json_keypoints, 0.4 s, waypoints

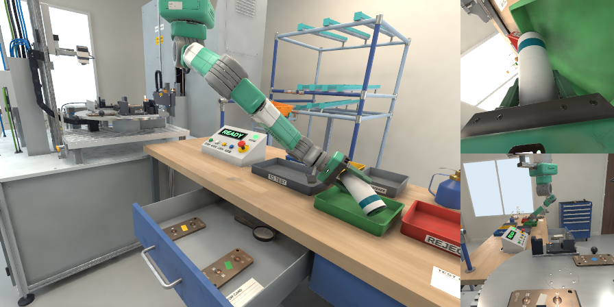R -276 -632 249, -36 -84 -42, 46 23 -86, 60. Camera -968 -269 528, 96 8 -28, 10 -99 5
{"arm": {"points": [-233.4, -531.3, 298.7, -294.5, -640.9, 282.7, -257.6, -622.6, 214.6]}}

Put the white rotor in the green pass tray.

{"arm": {"points": [-233.8, -531.8, 295.8, -293.0, -640.5, 279.0, -262.4, -625.5, 218.4]}}
